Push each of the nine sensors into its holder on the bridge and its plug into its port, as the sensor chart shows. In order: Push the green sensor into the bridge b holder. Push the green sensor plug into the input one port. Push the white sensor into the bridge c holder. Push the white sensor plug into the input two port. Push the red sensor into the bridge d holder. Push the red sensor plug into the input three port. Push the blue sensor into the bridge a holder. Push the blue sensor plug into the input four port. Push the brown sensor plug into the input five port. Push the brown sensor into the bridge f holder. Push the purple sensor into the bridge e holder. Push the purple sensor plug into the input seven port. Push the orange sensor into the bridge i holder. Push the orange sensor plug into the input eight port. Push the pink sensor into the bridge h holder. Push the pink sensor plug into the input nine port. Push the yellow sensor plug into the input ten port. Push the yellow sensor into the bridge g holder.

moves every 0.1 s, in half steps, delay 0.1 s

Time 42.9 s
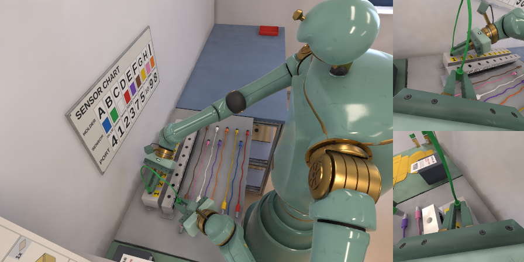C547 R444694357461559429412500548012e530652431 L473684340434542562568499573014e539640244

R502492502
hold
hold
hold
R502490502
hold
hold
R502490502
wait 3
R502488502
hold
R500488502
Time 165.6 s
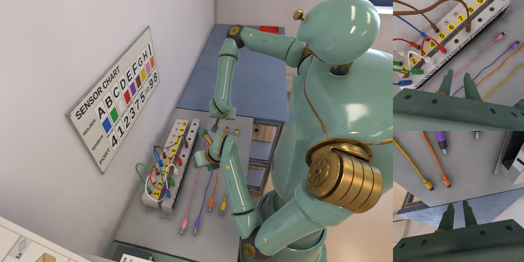C547 R521695454514581557403500524021e533607478 L491687380461587532588525540026e529676302

Le415440453
Le420434460
Le425430469
Le428426475
L502500500e434424482
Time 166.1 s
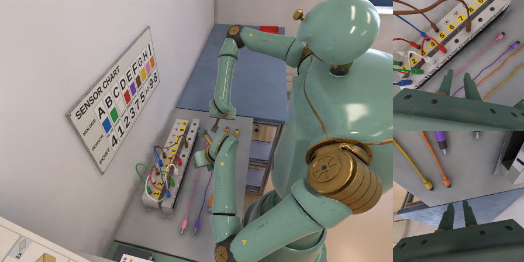C547 R521695454514581557403500524021e533607478 L491687379461587531588525540026e509659293

L502500500500500498496e441420489
L502500482491506495500e455432488
L501502458479512491500
R500500498 L500504448471518488500
R499500494 L498504447469518488500
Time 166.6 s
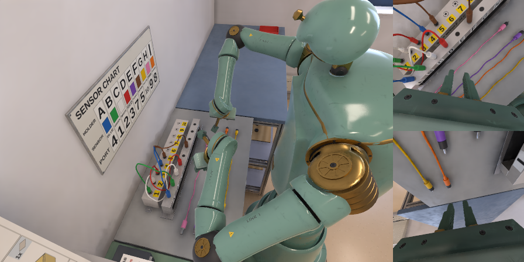C547 R521695454514581557403500524021e533607478 L491688374466591525591525532022e500646290

R499502490 L500506450469518488500
R498502484 L500508450467518490500
R495502477 L498508449469518490500
R493504475 L498508451469516490500
R493506471 L498508451469516490500
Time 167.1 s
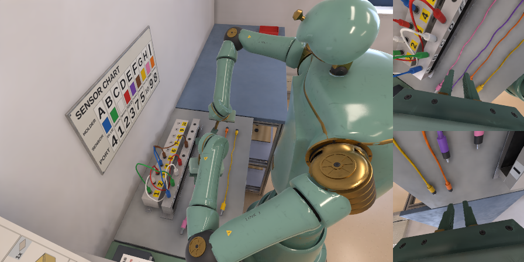C547 R520696450514581557403500524021e530608475 L491690361478597503597522510022e496638287

R494506467 L498510453469518490500e487472505
R492506465 L496512453471516490500
R492504465 L495512455473514491500
R492506463 L495512457473514491500
R490506463 L497512457475514493500
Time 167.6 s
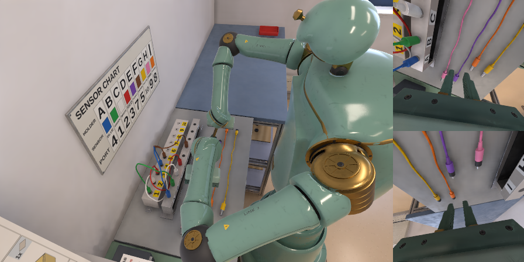C547 R518698440514581557403500524021e524610465 L490693348486597478599512489022e494632288

R490506463 L497514459477512493500
R492506465 L495512461479512493500
R494506467 L492512465483510494500
R495506471 L494512467486508496500
R495504475 L496512469492504499500
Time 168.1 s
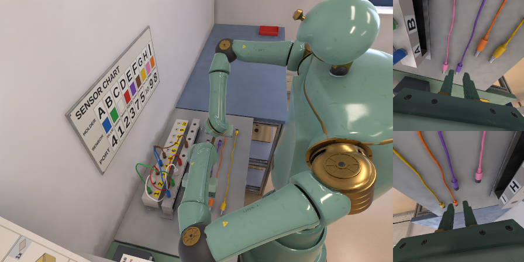C547 R516700431514581557403500524021e520612457 L488697338489592463598503478022e494631287

R495504477 L495510471494502499500
R496502483 L495510473
R497502490 L495510475498502500500
R498500496 L498506484498502500500
hold
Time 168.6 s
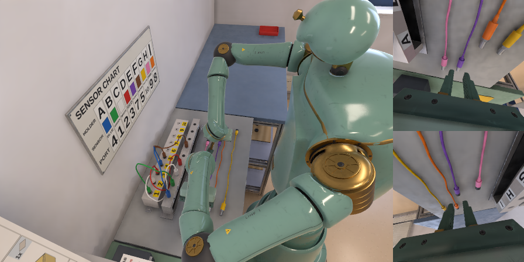C547 R515701427514581557403500524021e519613453 L487700331488591460597502476022e496632283

hold
L500498500
hold
R500500500500500500503 L500500500
R500504500 L500504500
R500510500500500500495 L502510500
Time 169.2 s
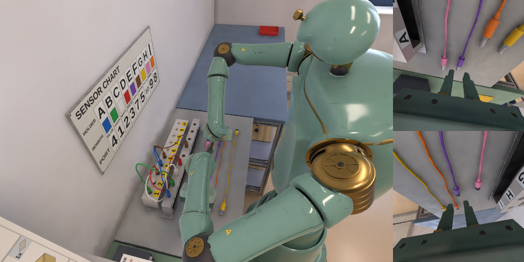C547 R515701427514581557403500524024e519613453 L487700331489591460597502476022e496632283

R500516500 L502516500
R500522500 L502520500
R500524500 L502524500
R500524500e504528500 L500526500
R500524500 L500524500
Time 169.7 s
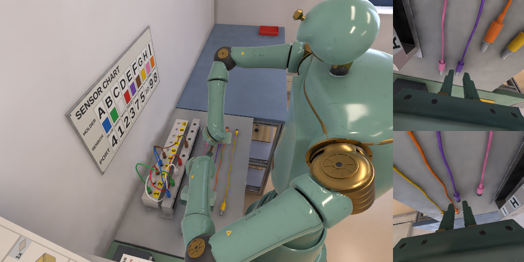C547 R514707427514581557403501524019e520618453 L487706331489591460597502476022e497636284

R498522502 L502520498
R498516502 L502514498
R500510500 L502510500
R502506500
hold
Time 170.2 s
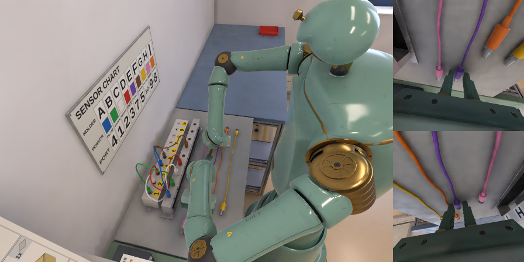C547 R514711428514581557403500523019e520622452 L487709331489591460597502476022e498638284

hold
R502498498500500500481 L500500500500498500478
hold
L500500500500500500500
hold
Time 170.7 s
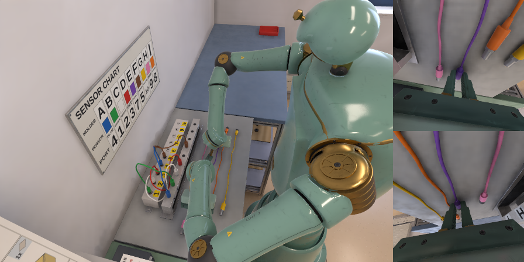C547 R514711428514581557403500523012e520622452 L487709331489591460597502477014e498638284

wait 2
R500494500 L502494500
R500490498498500502500 L504490500502500500500
R502488498496500502500 L504488502506500499500
R502488498492500501500 L503488504508500497500
R500488498488500503500 L501490506513500495500
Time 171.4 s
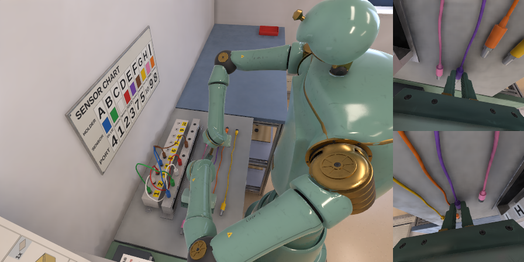C547 R515709427513582555403500523012e521620454 L487708331489592462597502477014e498637282

R498490498483500504500 L501490508517500496500
R498490498477502505500 L505490509523500495500
R500488498473500507500 L505490511529500493500
R500488498469500508500 L505490511531500492500
R500490496467500508500 L505488513533500492500
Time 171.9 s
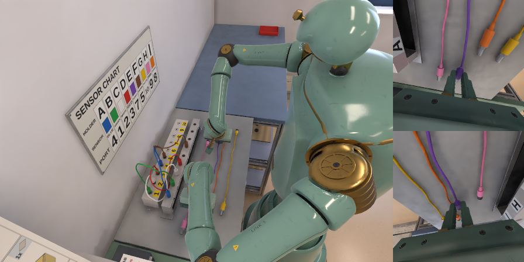C547 R514706426510592538403500523012e527619468 L488705334494598481597501477014e503637273

R500488496467500508500 L504488515533500492500
R501488494467500508500 L504488515533500492500
R499488492467500510500 L504486517533500492500
R495486491467500510500 L504486519533500492500
R493484491467500508500 L504484521535500490500
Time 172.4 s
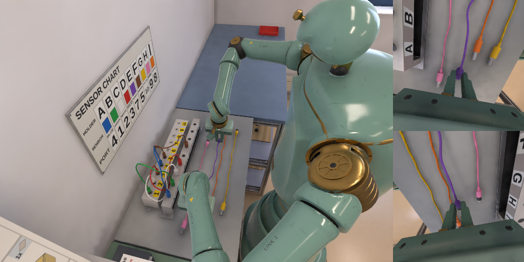C547 R514703424502600509403500523012e540621483 L489702338501599511597501478014e510636263

R491484491465500508500 L503484523535500490500
R487484490465502510500 L503482525535498492500
R485482490465502510500 L503482527535498492500
R485482490465500510500 L504480531535494492500
R483482492465500510500 L504480531535492492500
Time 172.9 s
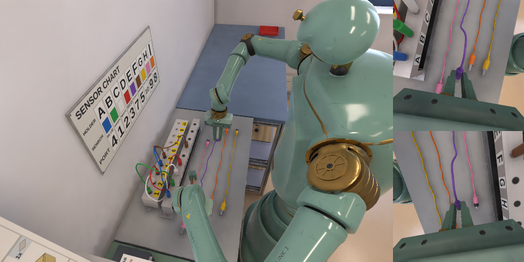C547 R510699422495597477403500524012e553623493 L489698344508591541598501479014e516636257

R483482494469500508500 L504480531533488494500
R482482498473502507500 L502482531529486495500
R482480502473502507500 L502484531527484497500
R481478506473502507500 L504484533527482497500
R476478511475502507500 L504482535527478497500
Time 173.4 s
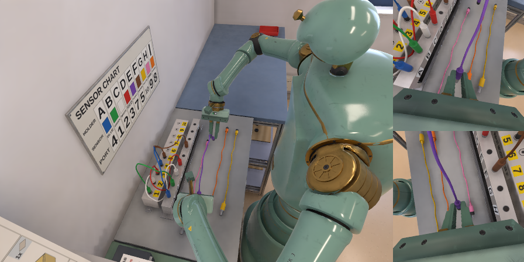C547 R505694421488587452403500524012e562625497 L490693352505576565600501491014e520638254

R472478515477502507500 L503482539526476499500
R470478516477502507500 L501484540524476501500
R470476518477502507500 L501484540524474501500
R468476518477502507500 L499484540524472501500
R466478518479502506500 L499484538522472503500
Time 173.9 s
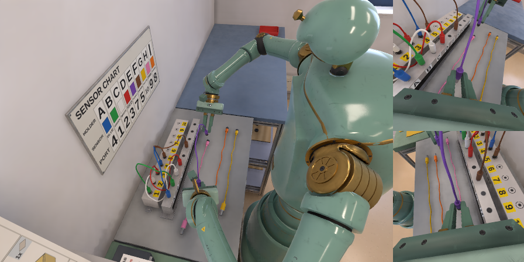C547 R497687425482574435403500526012e566627499 L490689363489559580599500514014e525644254

R464480518481502506500 L500484536520472504500
R464482518485502506500 L500486534515470506500
R464484518487502505500 L500488534513468506500
R464486518490502503500 L498490532511468505500
R464492514492504501500 L499494528508470503500
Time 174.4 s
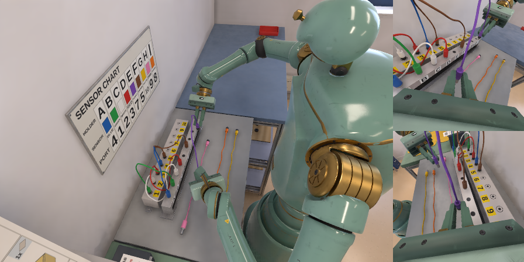C547 R488683429479562425404500527012e564630497 L490686372465546582592500539014e537661261

R465496510 L499496526504470502500
R461500503 L499498524502470502500
R458502497500502502500e466502482 L499498522500472500500
R455504490 L500500520500474500500
R451504486500502502500 L500500520500474500500
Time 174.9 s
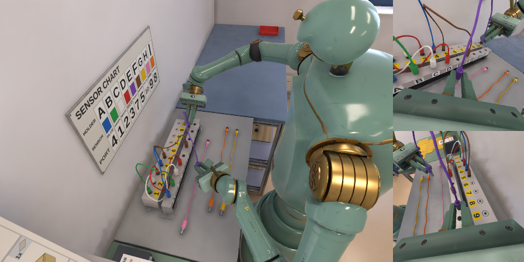C547 R477682430477560423404500529012e556632492 L489685378445542572579499561014e553677278

R452504482500504500500 L502500518500476500500
R456504481 L500496518498480500500
R462504479 L502496518500482500500
R466504480 L502498518500484502500
R474504481500502502500 L502498516500484502500
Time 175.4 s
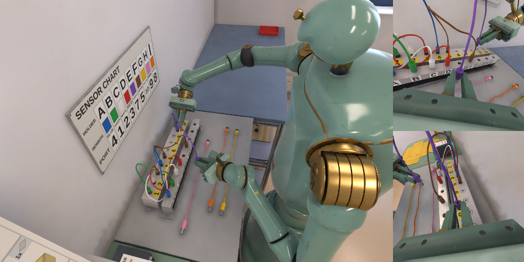C547 R465684425476560423405500531012e547634484 L489684383432542560566499575014e565683294

R482506484 L502498514500486500500
R487506488 L502496514500490500500
R489506489 L503496512500492500500
R493506489 L503498512500494500500
R495506489500502500500 L503500512500496500500
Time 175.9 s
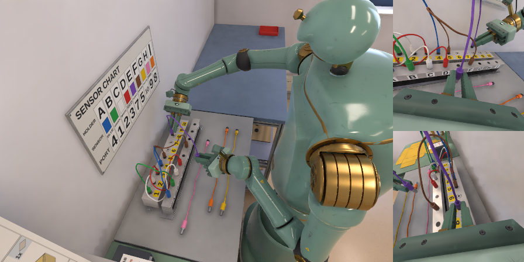C547 R461686422475559423405500531012e543635481 L490684387426542552558499582014e570684304

R495508491 L503498510500496500500
R495510491 L501498508
R497508492 L501498508500498500500
R497506492 L501500508
R499506494 L501500506500498502500
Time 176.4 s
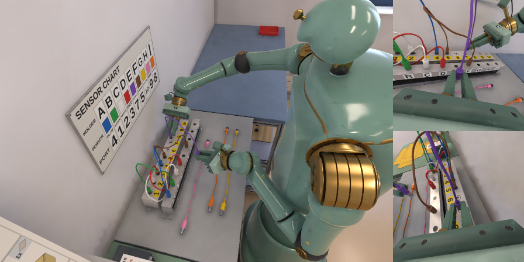C547 R460688419474559424405500532012e542637479 L490684390425542550555499583014e572684308

R501506494 L501498506
R500504496
hold
hold
hold
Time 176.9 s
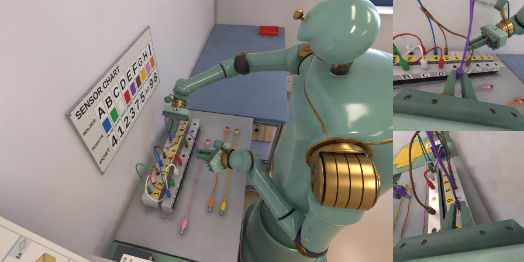C547 R459689418474559424405500532012e542638478 L490684391424542550555500584014e572684309

hold
R500502500
R500506500
R500506500498500500500
R500506500
R500508500
R500510500
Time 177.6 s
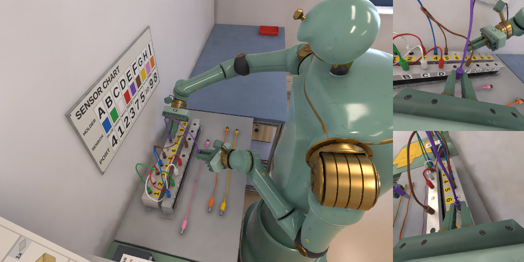C547 R459691418474559423405500532012e542639477 L490684391424542550555500584014e572684309

R500508500
R500506498
R500508498
R500510498e496498500
R502512498
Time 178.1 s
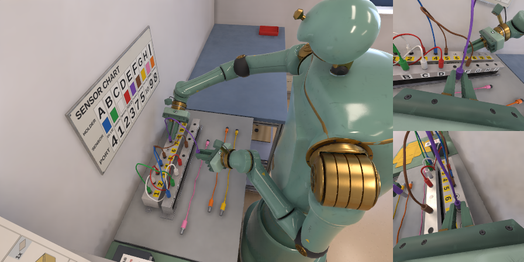C547 R459692419474558423405500532012e541639477 L490684391424542550555500584014e572684309

R502512498 L500500500
R502516498
R502518498
R500518498
R500516498
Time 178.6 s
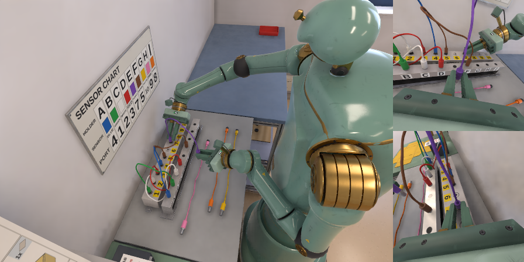C547 R459694419474558423405500532012e541640476 L490684391424542550555500584014e572685309

R500520498
R500524498
R500502500502500498500
hold
hold
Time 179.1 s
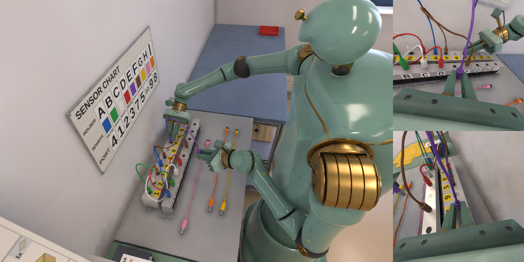C547 R459694419474557422405500532012e541640476 L490684391424542550555500584014e572685309

hold
hold
hold
R500498498502500498500
R500496498
hold
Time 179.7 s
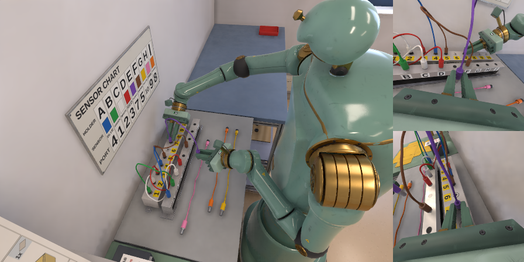C547 R459694419474559423405500532012e541640476 L490684391424542550555500584014e572685309

hold
hold
R502496498500500502515
R502496498500500502512
hold
hold
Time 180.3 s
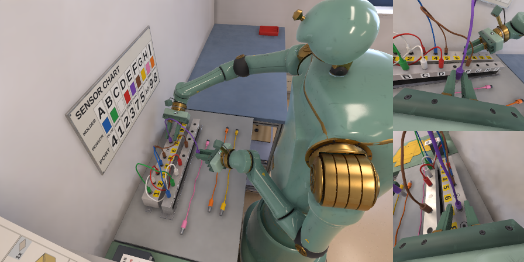C547 R459693418474559423405500532024e541639477 L490684391424542550555500584014e572685309

R500496504
R501490506
R503484510502500498500
R505484513
R506482515504500498500
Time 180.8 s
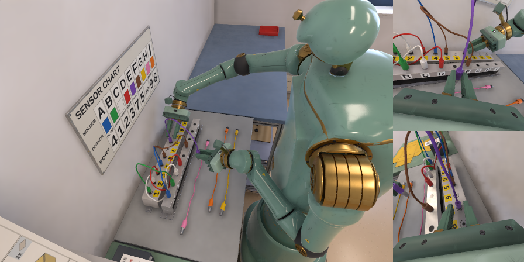C547 R460691420474560424405500532024e542638478 L490684391424542550555500584014e572685309

R508482519508500499500
R508482521513498495500
R509482525517498494500
R512482530521498492500
R518482534525498493500
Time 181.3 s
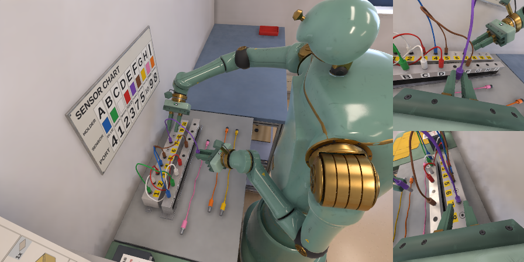C547 R462686427477570432405500531024e543631483 L490684391424542550555500584014e572685309

R521482541527498491500e504450521
R524480547529498491500
R530480554531498490500 L500500502
R537482559531498490500 L498498504
R539484557531498490500 L495498505500498500500
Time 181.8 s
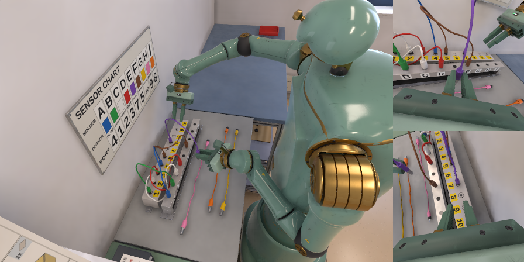C547 R469682440484587453405499530024e545618489 L490684391424542550555500584014e572685309

R542486555533498490500 L493500507
R541488545533498490497 L491500509500498500500
R542492535533498490507 L489500509500498500500
R545498526534498488500e502464502 L489500509500498500500
R553502514534498488500 L489502509500496500500
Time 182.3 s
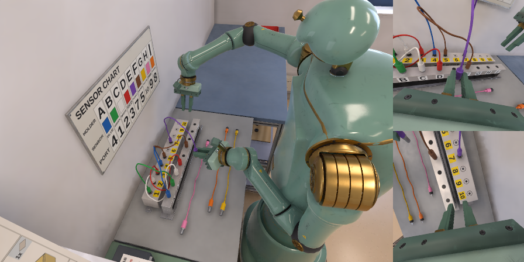C547 R480680452492598481404498528021e549609492 L487684394423542548553500585014e570685313

R562508506536498488500 L489500509
R572518501533498490500 L489500509500498500500
R577522497533498490500 L489500509500498500500
R581524496532498488500 L487500508500496500500
R581526494532498488500 L487500508
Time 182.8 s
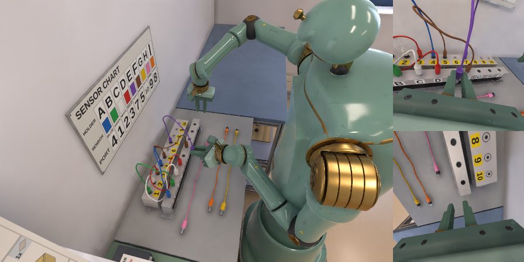C547 R498684453501599511404498526021e549604492 L484685396422542546550500586014e569684317

R576526489531498490500 L487500506500496500500e481502508
R566526486531498490500 L485502504
R556526487529498489500 L484504502500498500500
R546524487528500489500 L483502504500498500500
R540526489528500489500 L483502504500496500500
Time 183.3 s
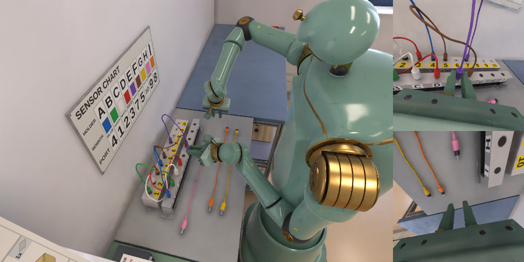C547 R515691451508592538403498525021e540604485 L479685398420542544548500588014e565684319

R533526490523498491500 L486502502
R531526492521498492500 L486504502
R529524493517500494500 L488504503
R525522493515500496500e479526475 L490502503
R521520494510500497500 L490502503
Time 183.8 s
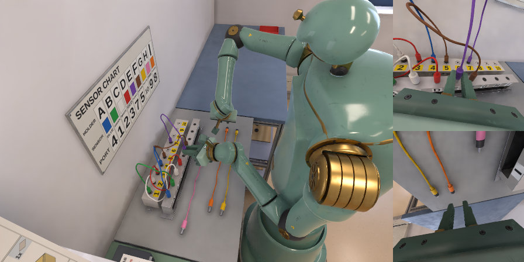C547 R523698449513583554403500524021e531608475 L476686398420542543547500588014e562684321

R517522496506500499500 L490504503
R511516495504500498500 L494502501
L498500500
hold
R500500500
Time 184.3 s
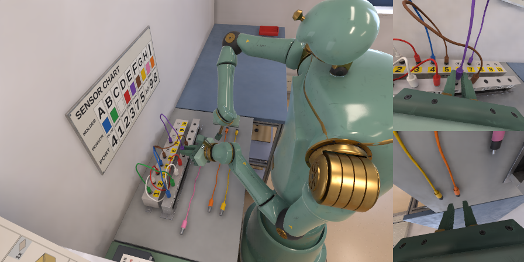C547 R525701448514581557403500524021e529611473 L474687399420542543547500588014e561684321

hold
L502502500
L502506500502500500500
L500508500
L500508498
L500508498
L500508500
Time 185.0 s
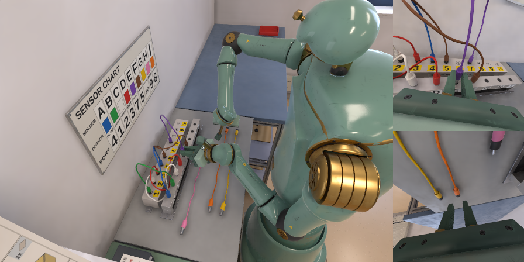C547 R525701448514581557403500524021e529611473 L474689399420541543547499588014e561684320

L500508500
L500512502
L498516502
L500512502
L500510502
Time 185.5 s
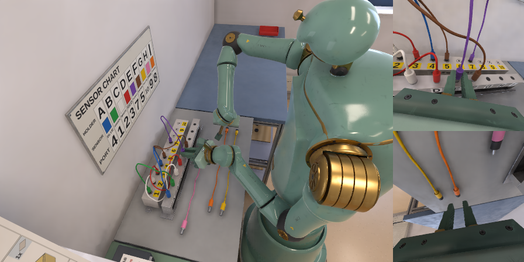C547 R525701448514581557403500524021e529611473 L474691399420541543547499588014e562684320

L498512502
L498514502
L498516502
L498518502
L500518502
